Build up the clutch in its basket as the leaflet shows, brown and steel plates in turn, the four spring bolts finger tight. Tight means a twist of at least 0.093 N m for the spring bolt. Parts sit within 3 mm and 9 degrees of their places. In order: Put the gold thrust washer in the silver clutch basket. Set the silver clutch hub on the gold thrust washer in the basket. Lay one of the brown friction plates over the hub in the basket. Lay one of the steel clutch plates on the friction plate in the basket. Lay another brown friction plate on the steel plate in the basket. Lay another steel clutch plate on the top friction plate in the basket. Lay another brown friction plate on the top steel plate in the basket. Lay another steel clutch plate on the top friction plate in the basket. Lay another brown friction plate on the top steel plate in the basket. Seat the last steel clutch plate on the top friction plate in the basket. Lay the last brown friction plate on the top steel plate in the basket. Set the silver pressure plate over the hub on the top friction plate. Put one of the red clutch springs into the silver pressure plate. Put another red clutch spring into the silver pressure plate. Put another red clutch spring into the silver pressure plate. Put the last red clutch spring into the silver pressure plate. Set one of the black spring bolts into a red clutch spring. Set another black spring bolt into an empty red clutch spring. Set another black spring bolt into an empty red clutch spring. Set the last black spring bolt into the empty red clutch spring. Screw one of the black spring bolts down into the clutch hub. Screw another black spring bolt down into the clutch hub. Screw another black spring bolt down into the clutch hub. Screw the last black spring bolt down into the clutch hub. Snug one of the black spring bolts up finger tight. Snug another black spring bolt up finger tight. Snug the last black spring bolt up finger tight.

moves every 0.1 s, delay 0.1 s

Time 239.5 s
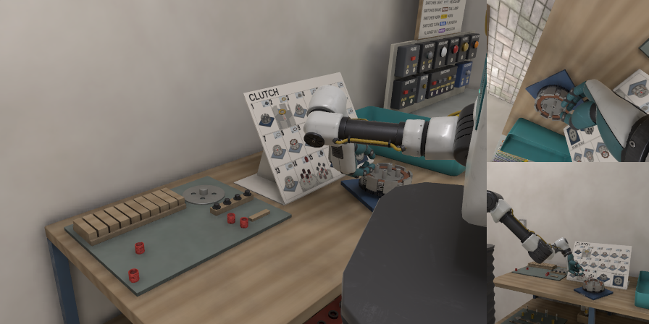C522 R581605495575531558475595483008t515536624i524558625m506558625r490541566l478540559e607564421

Rt499472503i499531503m499483475
Rt500461499i493539498m500485460l501499501
Rt501465496i494532495m501494460
Ri494517495m501500477
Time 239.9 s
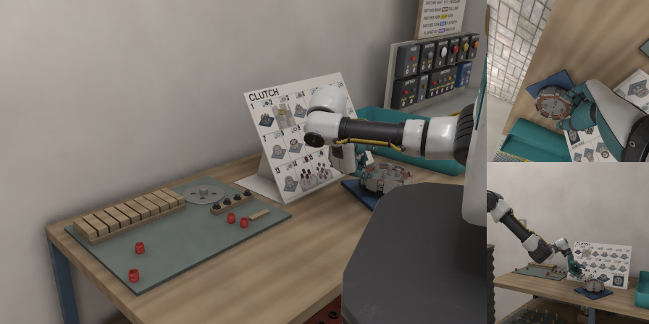C522 R581605495575531558475595483041t514509627i522589628m505542599r490541566l478539559e607564421

Ri497506498
Rt500496499m500501497
hold
R500498499
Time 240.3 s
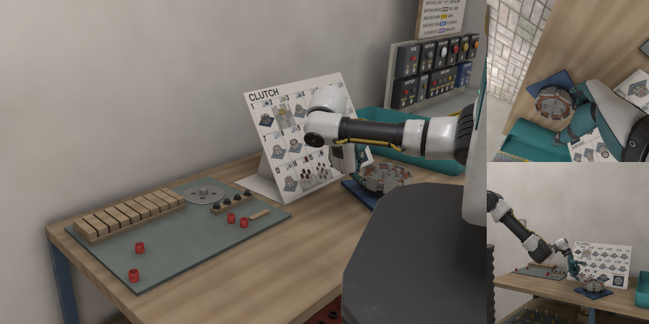C522 R581605495575531558475595483071t515488623i516606624m506543575r490541566l479539560e607564421

hold
Re502500503
hold
R500498499e504503506
Re505503507
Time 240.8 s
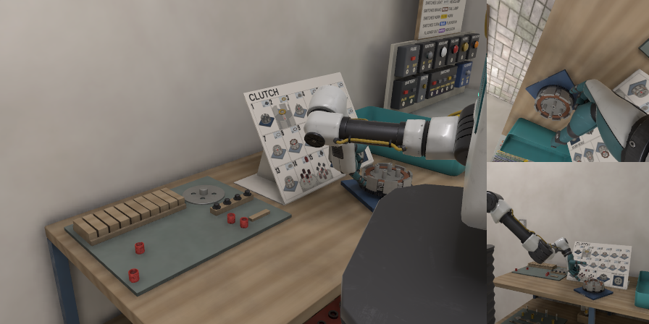C522 R581605495575531558475595482072t515487623i516605624m506543575r490541566l479539560e607564421

Re506505508
Re507503510
Re507502511
Re508502511
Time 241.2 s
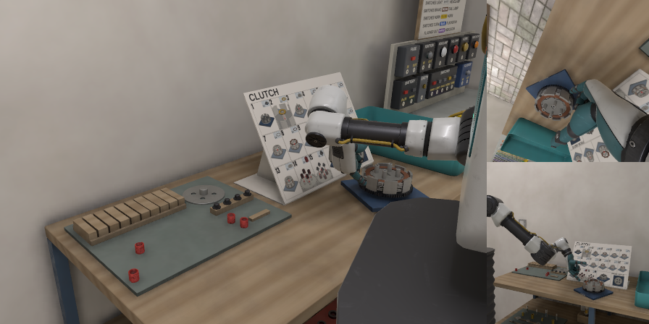C522 R582605495575531558475595483072t515487623i516605624m506543575r490541566l479539560e610566424

Re508500512
Re509498513
Re509495514
Re509492514
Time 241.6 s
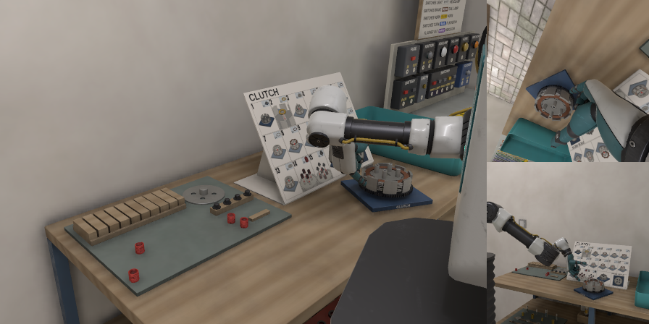C522 R582604495575531559475595483072t515487623i516605624m506543575r490541566l479539560e613566428

Re508488514
Re508484514
Re507480514
Re506475513
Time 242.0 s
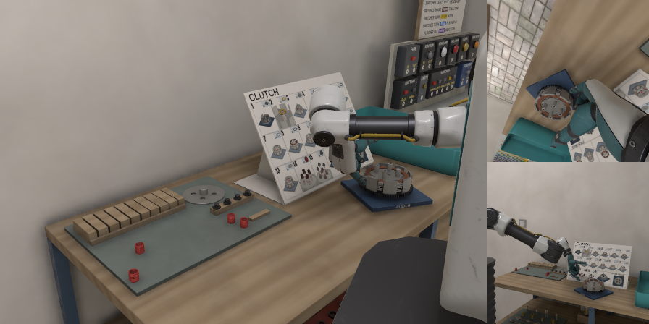C522 R582604495575530559475595483072t515487623i516605624m506543575r490541566l479539560e617562434

Re504470513
R500499499e501463513
R499500499e498469510
R499499499e498484505
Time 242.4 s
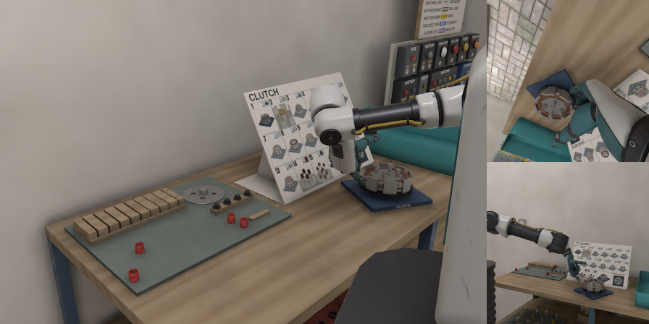C522 R582604495575530559475595483072t515487623i516605624m506543575r490541566l479539560e619550439

hold
hold
hold
R490499496501502506500t500505501i500498500e499531493
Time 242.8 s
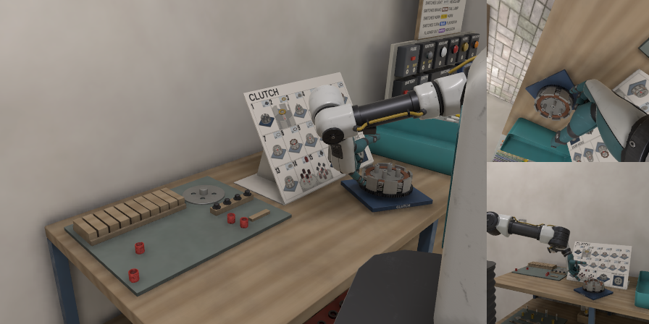C522 R581604495575531558475595483072t515487623i516605624m506543575r490541566l479539560e618546441

R479499493501504511500t500517502i499489502e497546489
R465501488501506517500t500516501i500486501e487554488
R452501486502508522500t500512500i500486501e478553488
R440502484502510526500t500510500i500489500e466556486
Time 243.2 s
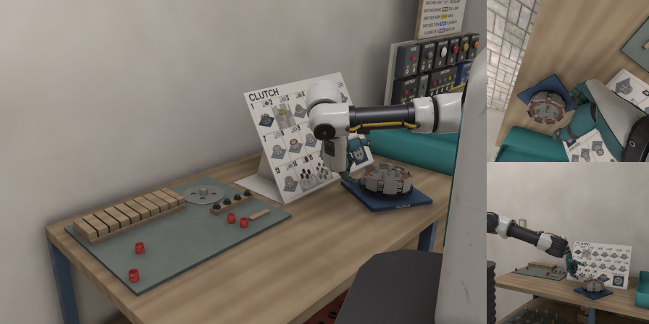C522 R574605493573540555461591485053t515501625i515595626m506543575r490541566l479539560e616560437

R436501484501511526500t500514500i500489500
R434502487500513526500t500513500i500489500
R435503492500516527500t500505500i500493500
R437504500500520527500t500505499i500494499m500500499r500500499l500500499
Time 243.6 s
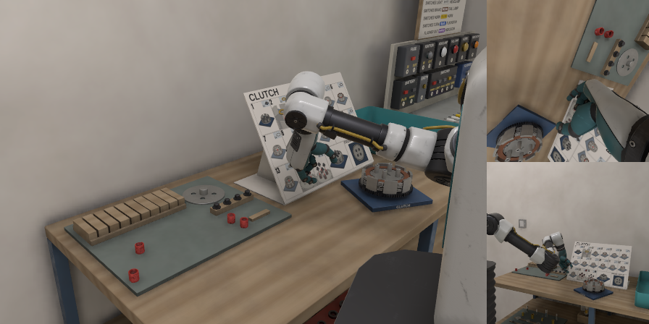C522 R548607487562565545430571495031t515516625i515580626m506543575r490541566l479539560e599581432

R438503508499523526500t500502500i500496500r500499500l500501500
R437502516498526526500t500499500i500499500
R439502521497527525500t501507499i501490499m500500499r500500499l500500499
R440503524496528524500t500501500i500498500m500500501r500501500l500499500
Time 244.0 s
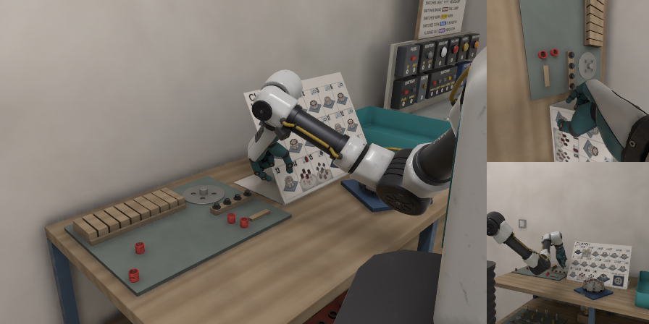C522 R522610489545585526411541520025t515519624i515574625m506543574r490540566l479539560e577588427

R441503525496529523500t501510498i501491498m500500499r500501499l500500499
R443503524496528523500t499498500i499504500m500500501r500500501l500500501
R444502524497528522500
R452505521498524520500t499495501
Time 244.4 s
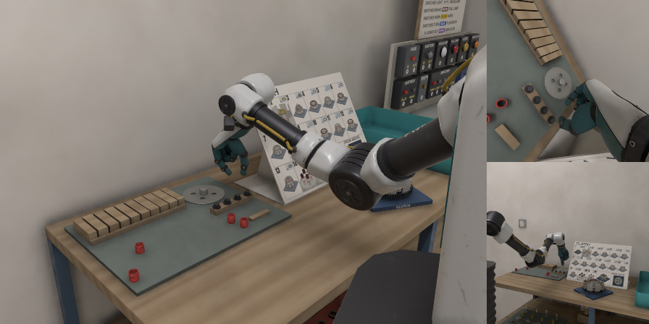C522 R496612498522597506417516553015t516526623i516568624m506543573r490541565l479539559e556583426

R463508516499519516500
R479513510499512510500
R492516505500506505500
R500514502
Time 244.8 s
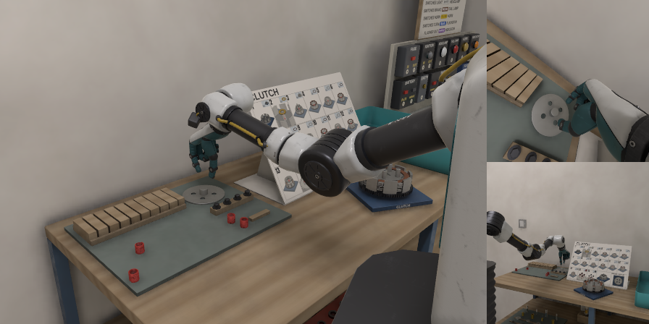C522 R478615505501600499432502573023t515521624i515573625m506543574r490540566l479539560e543576424

hold
R502500499
hold
hold
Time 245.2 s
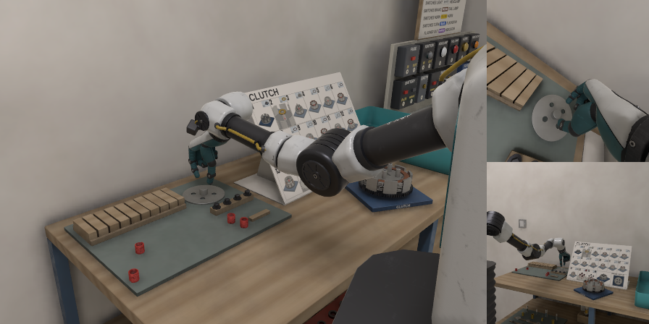C522 R478619505500600499433500574023t515520624i515573625m506543574r490540566l479539560e543577424

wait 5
R501498498
hold
hold
R501499498
R501506496501498500500
R500514493501497500500
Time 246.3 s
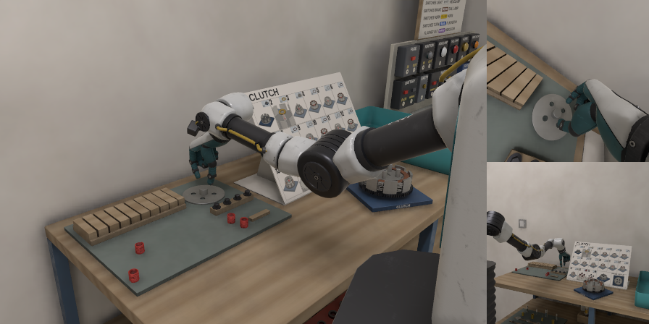C522 R478619505500600499433500574023t515520624i515573625m506543574r490540566l479539560e543577424

R500517493
R500514496
R501507498
hold
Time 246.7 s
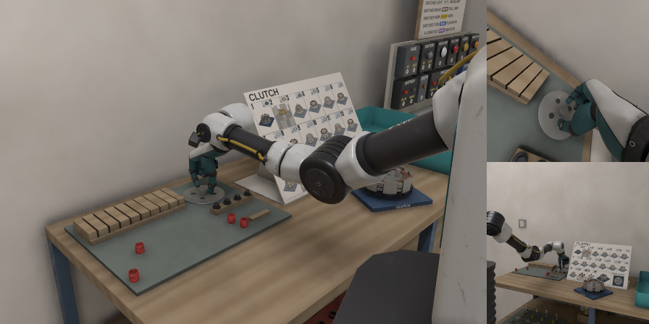C522 R478626504500600500431500573023t515520624i515573625m506543574r490540566l479539560e544579423

hold
hold
Rt500505500i500496500
hold
Rt500505500
